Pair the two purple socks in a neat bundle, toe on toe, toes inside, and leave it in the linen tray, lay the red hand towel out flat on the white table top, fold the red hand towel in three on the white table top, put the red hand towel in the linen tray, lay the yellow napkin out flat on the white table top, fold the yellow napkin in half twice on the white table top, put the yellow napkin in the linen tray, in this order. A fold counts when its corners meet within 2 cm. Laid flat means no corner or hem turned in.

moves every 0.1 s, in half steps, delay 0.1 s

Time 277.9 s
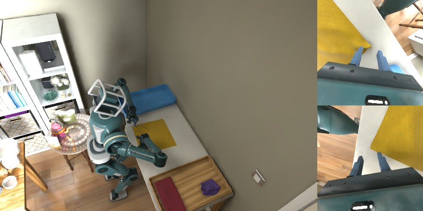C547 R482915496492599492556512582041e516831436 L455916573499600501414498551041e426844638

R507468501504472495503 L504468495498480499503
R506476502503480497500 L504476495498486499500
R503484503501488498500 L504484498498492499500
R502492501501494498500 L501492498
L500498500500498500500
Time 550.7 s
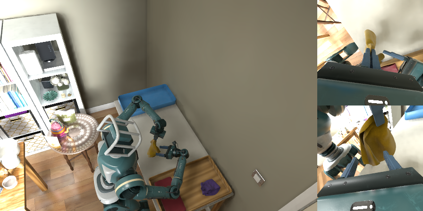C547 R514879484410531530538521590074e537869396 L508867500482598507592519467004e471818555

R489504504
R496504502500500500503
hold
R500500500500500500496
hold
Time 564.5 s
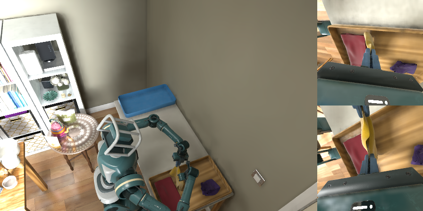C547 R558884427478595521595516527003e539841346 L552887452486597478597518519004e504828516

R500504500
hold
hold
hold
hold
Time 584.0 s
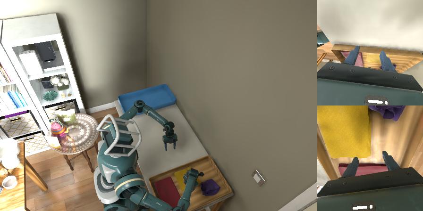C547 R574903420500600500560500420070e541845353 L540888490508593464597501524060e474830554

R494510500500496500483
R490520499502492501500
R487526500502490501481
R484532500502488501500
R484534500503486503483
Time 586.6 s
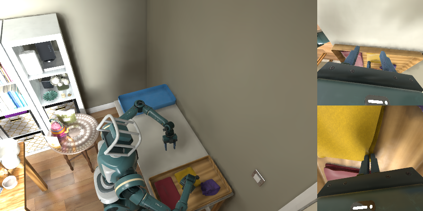C547 R570920420496600504573506432004e538852351 L540888490508593464597501524060e474830554

hold
hold
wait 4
R501500498
R501498498
R500494500
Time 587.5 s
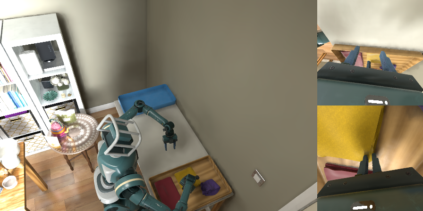C547 R569920420496600504573506432012e538852351 L540888490508593464597501524060e474830554

R500490500500500500503
R500488500
R500486500500500500507
R500484500
R500482500500500500511
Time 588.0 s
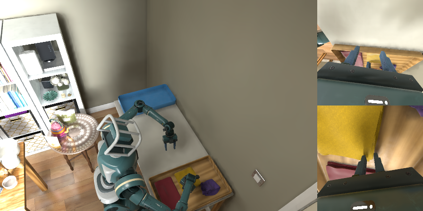C547 R569917420496600504573506432022e538851351 L540888490508593464597501524060e474830554

R503478500500502500500
R506474502498506499518
R512468502497510497500
R513464503495512496522
R514464502495512496500
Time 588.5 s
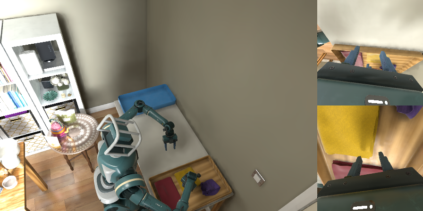C547 R571910420497600503570504428053e539849351 L540888490508593464597501524060e474830554

R513468503495512496512
R512476502495510496500
R510484501497506497500
R506492500498504499500
hold
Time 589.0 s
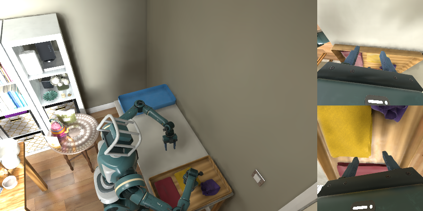C547 R574903420500600499564499423070e541846353 L540888490508593464597501524060e474830554

hold
R497488500500500500506 L495496503500500500504
R494474498500500500517 L488492508500500500510
R491458495 L483488511502500501500
R488446495500500500516 L480486512503500500517
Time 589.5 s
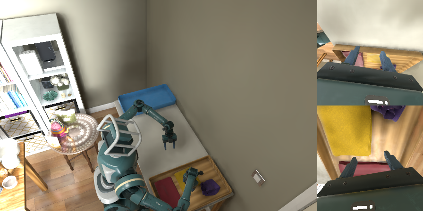C547 R573900420501600499563499422084e541845352 L538887491508593464597501524060e473829555

R485444496 L478484513503500500500
R484446494500500500504 L476484516502500501520
R481456492499500502500 L473484516503500503500
R478462489497500503504 L475482518504500501510
R472466487495502506500 L473482516
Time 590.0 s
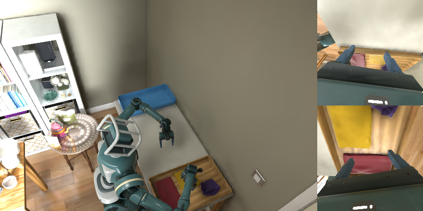C547 R569886418500600499563499422103e541840350 L532883495507594466597501524090e467827558

R466466484494502508503 L473482516502500501507
R462468483494502508500 L473482516503500503500
R462470483494502510503 L476482516504500501506
R466474484494502510500 L477484515
R469478487494502508500e499478492 L480488514502500501504
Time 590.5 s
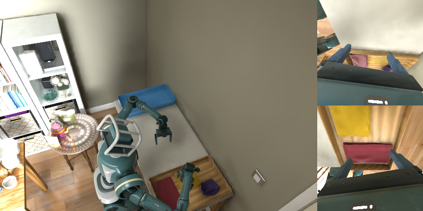C547 R560878414493600494562500421109e540837347 L525878499507595469597501524106e461825561

R477484491495502506500 L483490511
R484488494e500480497 L485490508
R491494498
hold
hold
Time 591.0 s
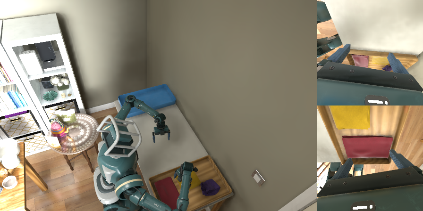C547 R555874412490599491561499421109e540832346 L521876501506595469597501524110e456825563

hold
L500500500
hold
hold
hold
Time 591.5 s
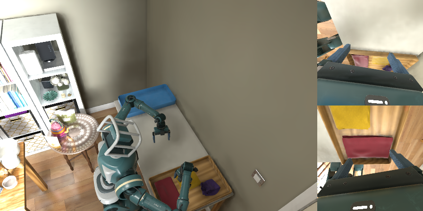C547 R555875412490599491561499421109e540832346 L522876501506595469597502524110e457825563

hold
hold
hold
hold
hold
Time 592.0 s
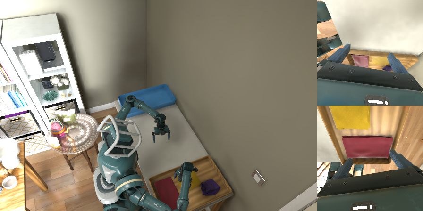C547 R555875412490599491561499421109e540832346 L522876501506595469597502524110e457825563

done
